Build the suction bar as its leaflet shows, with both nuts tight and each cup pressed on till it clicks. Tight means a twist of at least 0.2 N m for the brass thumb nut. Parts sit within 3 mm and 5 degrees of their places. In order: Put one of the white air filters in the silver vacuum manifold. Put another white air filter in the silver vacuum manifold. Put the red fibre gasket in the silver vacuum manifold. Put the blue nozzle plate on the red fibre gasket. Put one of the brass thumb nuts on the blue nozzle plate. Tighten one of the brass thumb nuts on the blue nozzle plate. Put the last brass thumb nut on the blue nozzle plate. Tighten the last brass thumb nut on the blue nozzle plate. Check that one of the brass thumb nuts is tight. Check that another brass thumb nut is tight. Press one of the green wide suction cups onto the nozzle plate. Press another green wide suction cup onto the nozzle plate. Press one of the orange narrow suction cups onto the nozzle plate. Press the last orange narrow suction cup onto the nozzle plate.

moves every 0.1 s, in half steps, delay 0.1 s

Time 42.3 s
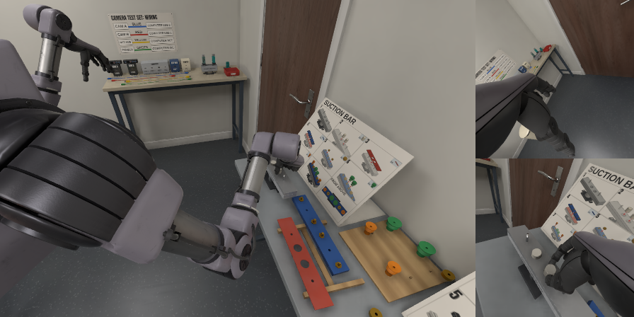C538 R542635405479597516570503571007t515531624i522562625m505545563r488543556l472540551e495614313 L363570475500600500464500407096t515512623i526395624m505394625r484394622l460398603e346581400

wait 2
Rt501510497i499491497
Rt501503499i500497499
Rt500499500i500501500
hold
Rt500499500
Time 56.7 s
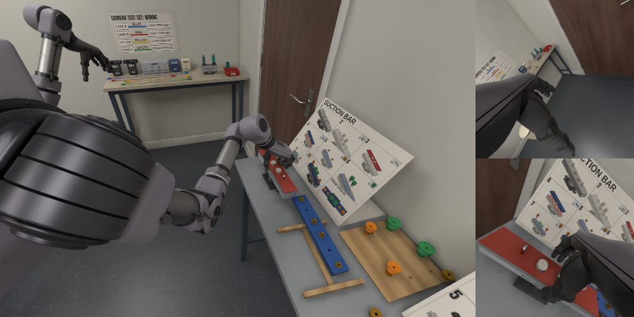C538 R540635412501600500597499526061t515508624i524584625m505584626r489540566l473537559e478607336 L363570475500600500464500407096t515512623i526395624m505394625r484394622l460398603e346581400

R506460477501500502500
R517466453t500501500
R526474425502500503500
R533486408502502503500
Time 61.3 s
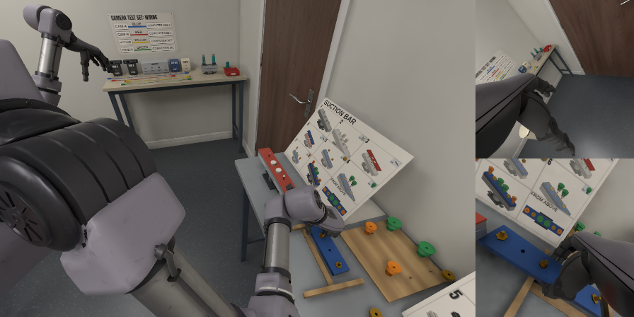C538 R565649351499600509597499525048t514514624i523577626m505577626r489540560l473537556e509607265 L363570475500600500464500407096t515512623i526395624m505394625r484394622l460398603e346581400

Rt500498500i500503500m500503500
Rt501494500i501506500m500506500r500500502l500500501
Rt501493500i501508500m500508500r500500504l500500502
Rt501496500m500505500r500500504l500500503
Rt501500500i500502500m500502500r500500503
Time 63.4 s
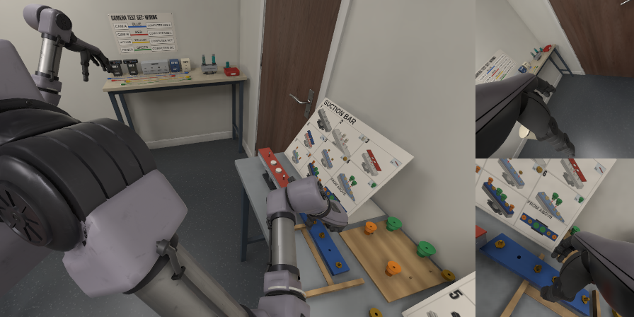C538 R565644351498600508597500525060t515509625i524584626m505585626r489540566l473537560e513604263 L363570475500600500464500407096t515512623i526395624m505394625r484394622l460398603e346581400

R501530502
R498524501
R498512501
R500504500
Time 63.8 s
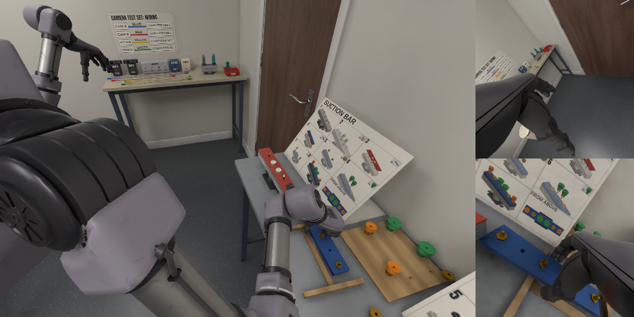C538 R565649351498600508597500525060t515509625i524584626m505585626r489540566l473537560e509607265 L363570475500600500464500407096t515512623i526395624m505394625r484394622l460398603e346581400

hold
Rt500501500i500499500m500498500
Rt500505500i500496500m500494500
Rt500508500i499492500m500491500
Rt500510500i499490500m500490500
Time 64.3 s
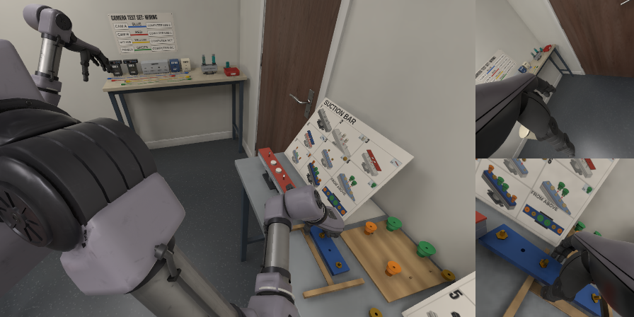C538 R565649351498600508597499525054t515512625i524582626m505581626r489540566l473537560e509607265 L363570475500600500464500407096t515512623i526395624m505394625r484394622l460398603e346581400

Rt500509500i500495500m500494500
Rt500500499i500499499m500498499
Rt501517497i499492498m500491497r500500499l500500499
Rt503534491i499483496m500483494r500500497l500500497
Rt504545484i498477494m500478491
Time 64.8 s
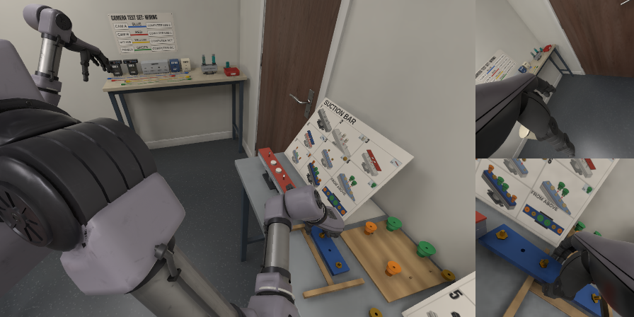C538 R565649351498600508597499525045t515516624i523576625m505576625r489540564l473537558e509607265 L363570475500600500464500407096t515512623i526395624m505394625r484394622l460398603e346581400

Ri498478495m500478492r500500497l500500497
Rt505544483i498476494m500476491r500500497l500500498
Rl500500498
Rt505543484m500477492r500500497l500500498
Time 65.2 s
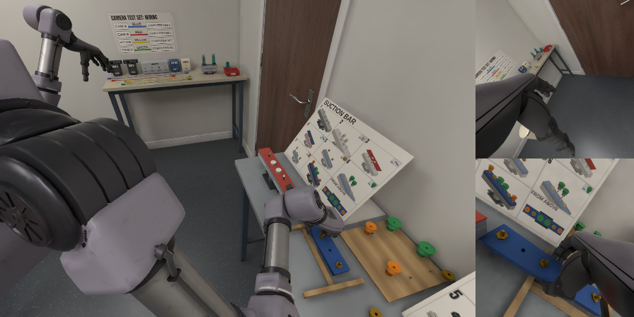C538 R565649351498600508597500525043t514517624i523576625m505576625r489540561l473537555e509607265 L363570475500600500464500407096t515512623i526395624m505394625r484394622l460398603e346581400

Rt505539487i498479495m500478493l500501498
R502498496t505537488i498480495m500480493r500501497l500501498
R502498492t504534490i499482496m500481494l500501498
R502496489t504532491i499483497m500482495r500501498
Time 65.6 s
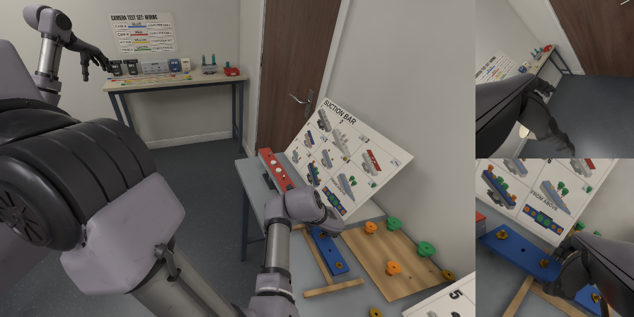C538 R565649350498600508597500525044t515517624i523576625m505576625r488541557l473538552e510606264 L363570475500600500464500407096t515512623i526395624m505394625r484394622l460398603e346581400

R502492489t503531492m500483495r500501499l500501499
R503484491t503530492i499484497r500501499
R503474493t503529493m500484495r500502499l500501499
R502454492t503528493i499485497m500485495l500501499
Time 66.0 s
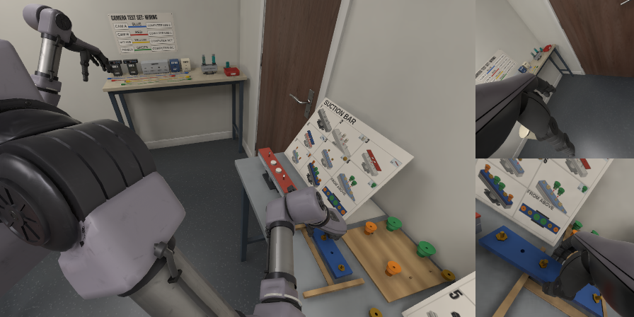C538 R565647348498600508597499525044t515516624i523575625m505576626r488542556l472539551e513603260 L363570475500600500464500407096t515512623i526395624m505394625r484394622l460398603e346581400

R501436490t503530492
R499424498t503531492i499484497m500484495
R492420513t503534490i499483496m500482494
R483428536t504535490i499482496
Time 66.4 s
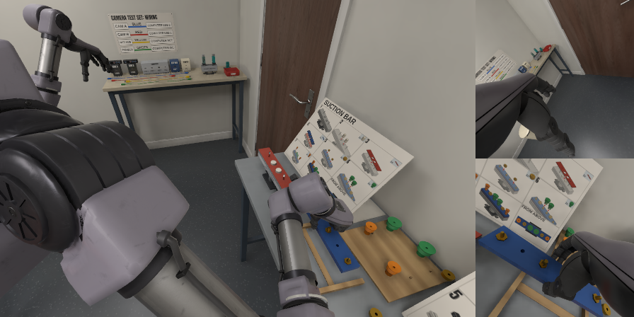C538 R565632348499600509597499525044t515517624i523575626m505576626r488543555l472540551e524591256 L363570475500600500464500407096t515512623i526395624m505394625r484394622l460398603e346581400

R478442553497500499500
R472456569
R467470577
R468482582497498499500
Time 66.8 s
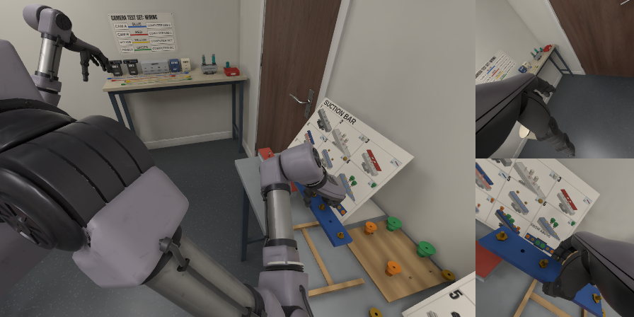C538 R559622361499600508597499524044t515517624i523575626m505576626r488543555l472540551e512608280 L363570475500600500465500407096t515512623i526395624m505394625r484394622l460398603e346581400

R466488583
R466490585497500499500
R466492583
R469494583497500499500t503534490
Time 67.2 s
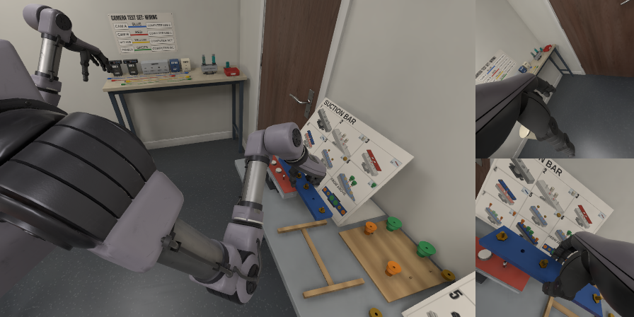C538 R551621379499600505597500525044t515517624i523575625m505575626r488543555l472540551e495615308 L363570475500600500465500407096t515512623i526395624m505394625r484394622l460398603e346581400

R470494580497500499500
R470494580497500499500
R468496582496500498500
R470502580
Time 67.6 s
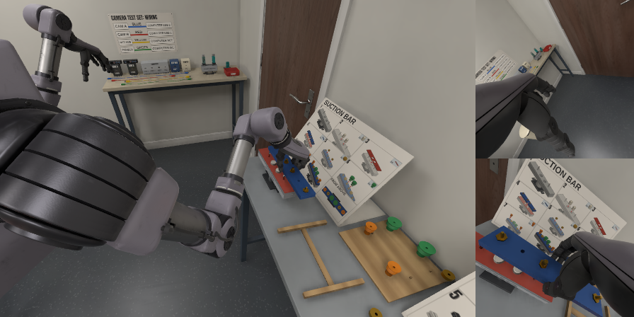C538 R544620397499600502597500525044t514517624i523575625m505576626r488543555l472540551e484611328 L363570475500600500465500407096t515512623i526395624m505394625r484394622l460398603e346581400

R473510578497500499500
R481518565497498499500
R487522549
R494514523499500498500
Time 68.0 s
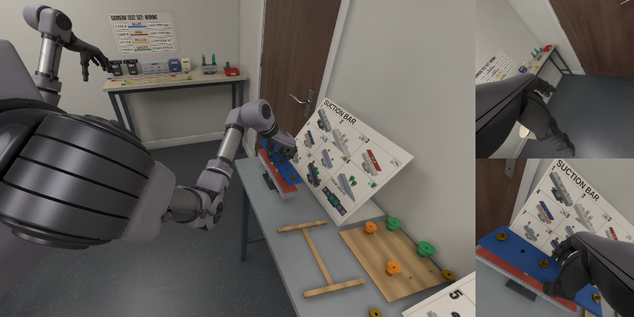C538 R540624411500600500597500525044t514517624i523575625m505576626r488543555l472540551e479606338 L363570475500600500464500407096t515512623i526395624m505394625r484394622l460398603e346581400

hold
hold
hold
hold
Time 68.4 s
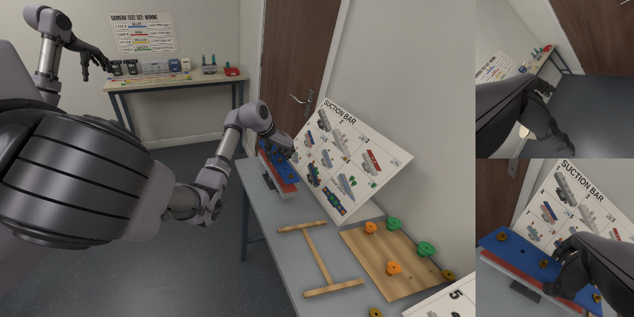C538 R539625411500600500597500525044t514517624i523575625m505576626r488543555l472540551e478605339 L363570475500600500464500407096t515512623i526395624m505394625r484394622l460398603e346581400

hold
R503496501
hold
hold
R501496502
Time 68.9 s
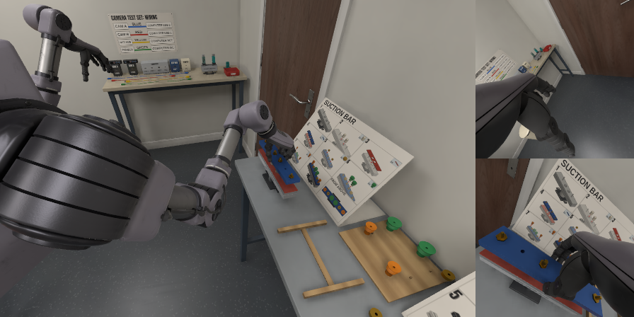C538 R540625411500600500597500525044t514517624i523575625m505576626r488543555l472540551e478605339 L363570475500600500464500407096t515512623i526395624m505394625r484394622l460398603e346581400

Rt505534490
hold
R501500502503500501500
R501502502504500502500
R503506501504500502500
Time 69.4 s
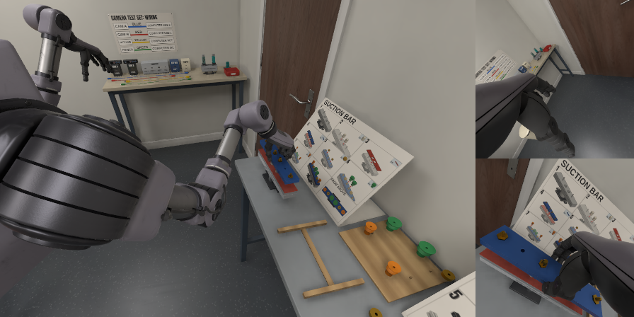C538 R540625412500600501597500525044t516516624i523575626m505575626r488543555l472540551e479606338 L363570475500600500464500407096t515512623i526395624m505394625r484394622l460398603e346581400

R503506501
R500506500
R500504500502500499500
R500504500
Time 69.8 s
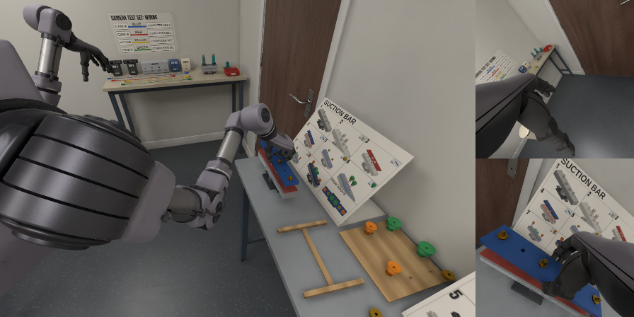C538 R540627412499600502597500525044t516516624i523575626m505575626r488543555l472540551e478606337 L363570475500600500464500407096t515512623i526395624m505394625r484394622l460398603e346581400

R501504502t502534490
R501504502
R500506500
R500508500
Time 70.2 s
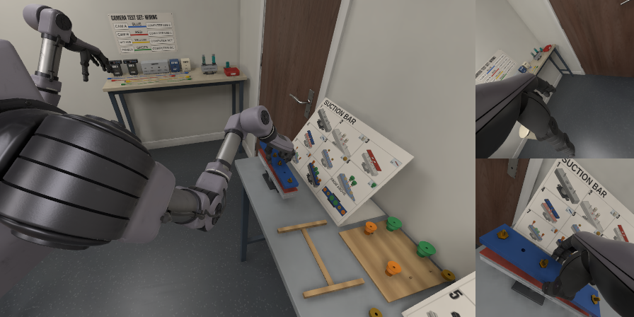C538 R540629412500600503597500525044t515517624i523575625m505575626r488543555l472540551e478607337 L363570475500600500464500407096t515512623i526395624m505394625r484394622l460398603e346581400

R500510500
R501508502
R501508502
R501506502
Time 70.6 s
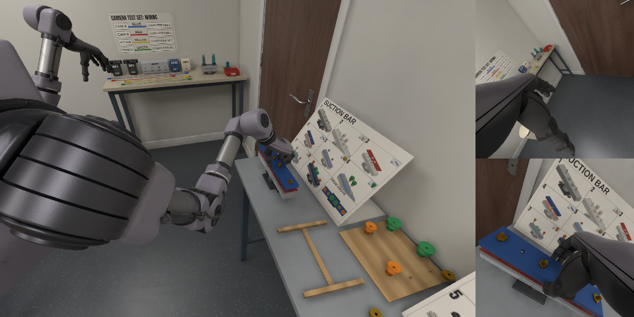C538 R540631412499600503597500525044t514517624i523575625m505575626r488543555l472540551e478607336 L363570475500600500464500407096t515512623i526395624m505394625r484394622l460398603e346581400

R500506500
R500506500
R501506502t504533491i499483496m500483494
R501504502
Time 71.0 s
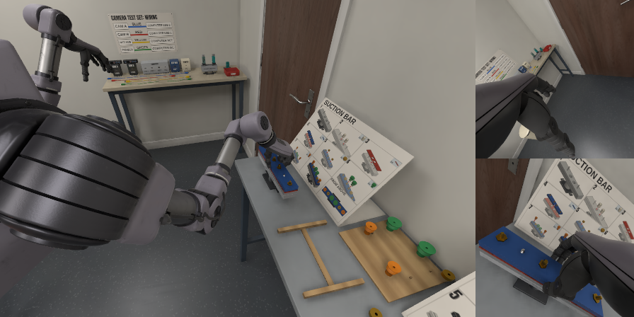C538 R540634412499600503597500525044t514517624i523575625m505575626r488543555l472540551e478608335 L363570475500600500464500407096t515512623i526395624m505394625r484394622l460398603e346581400

hold
hold
R500496500
hold
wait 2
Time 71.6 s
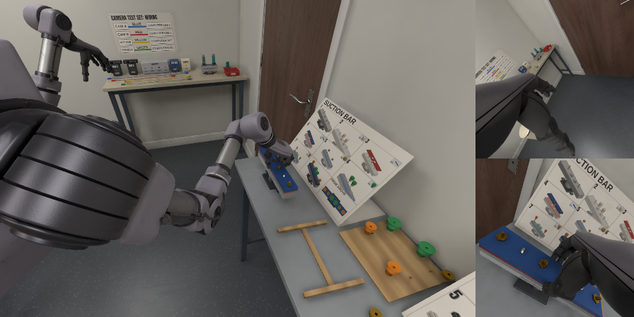C538 R540634412500600503597500525044t515516624i523575625m505575625r488543555l472540551e478608335 L363570475500600500464500407096t515512623i526395624m505394625r484394622l460398603e346581400

R501500502t502521496i499490498m500490497
Rt500504500i500498500m500498500
Rt500499500i500501500m500501500
hold
Ri500501500m500501500
Rt501500500i500501500m500501500
Rt500497500i500504500m500504500
Rt501494500i501507500m500507500r500498504l500499503
Rt500494500i501507500m500507500r500497506l501498505
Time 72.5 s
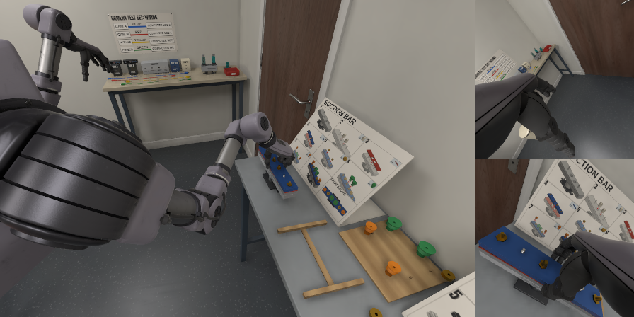C538 R540634412500600503597500525055t515511625i524581626m505581626r488543556l472540551e478608336 L363570475500600500464500407096t515512623i526395624m505394625r484394622l460398603e346581400

Rt500497500i500504500m500504500r500497507l501498506
Rt500501500i500501500r500499506l500499505
Rr500500504l500500504
R500496500l500500502
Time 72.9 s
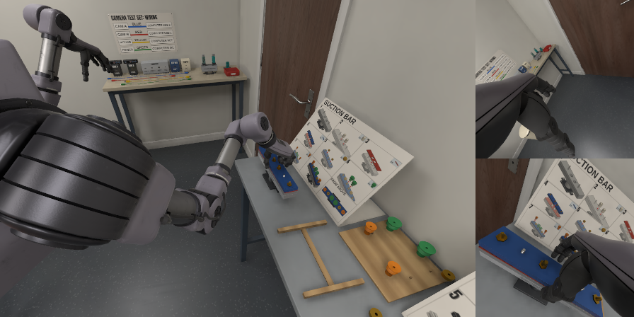C538 R540634412500600503597500525061t515509625i524584626m505585626r489540565l473538558e478608336 L363570475500600500464500407096t515512623i526395624m505394625r484394622l460398603e346581400

R500486500r500500501
R502474496r500500501
R506466487499500503500
R515462476
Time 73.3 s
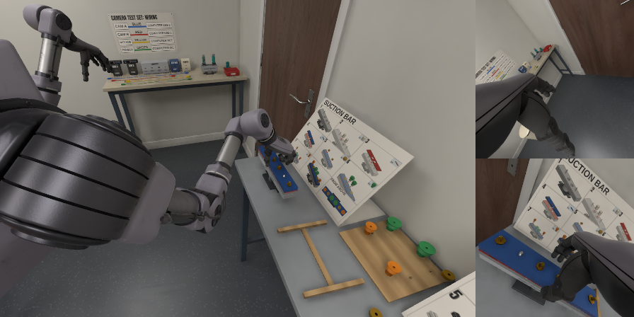C538 R540629411499600503597500525060t515509625i524584626m505585626r489540566l473538559e479607336 L363570475500600500464500407096t515512623i526395624m505394625r484394622l460398603e346581400

R530462463499500503500
R541472453
R547484452
R544496458499500498500
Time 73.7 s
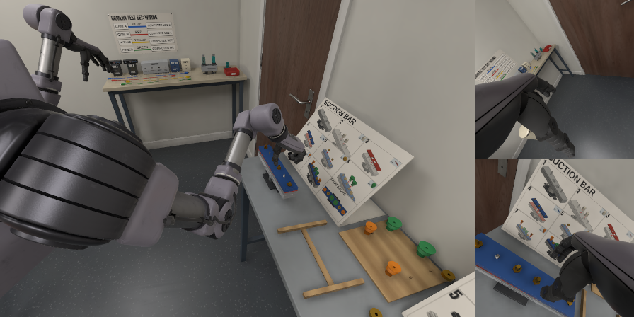C538 R548623402498600503597502525060t515509625i524584626m505585626r489540566l473538559e487608331 L363570475500600500464500407096t515512623i526395624m505394625r484394622l460398603e345581400

R539506469
R527512482501500497500
R512508492
R503502498
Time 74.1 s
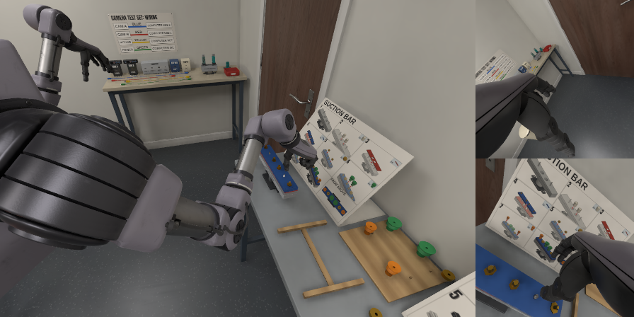C538 R554624397499600503597500526060t515509625i524584626m505585626r489540566l473538559e492610326 L363570475500600500464500407096t515512623i526395624m505394625r484394622l460398603e345581400

hold
hold
hold
Rt500496500i501505501m500490496
Rt500489500i501512501m500476485
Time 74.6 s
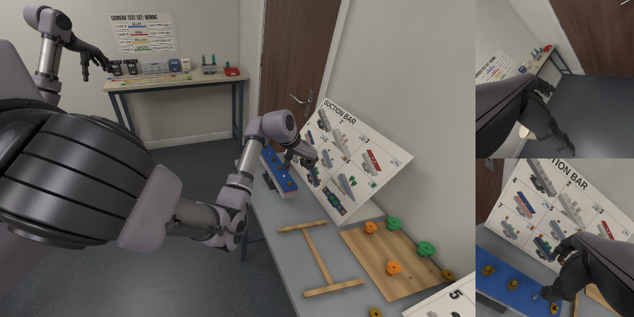C538 R555624397499600503597500525060t515509625i524585626m505584626r489540566l473538559e492610326 L363570475500600500464500407096t515512623i526395624m505394625r484394622l460398603e346581400

Rt500483499i502517499m500463464
Rt500483498i501514498m500472458
Rm500486471
hold
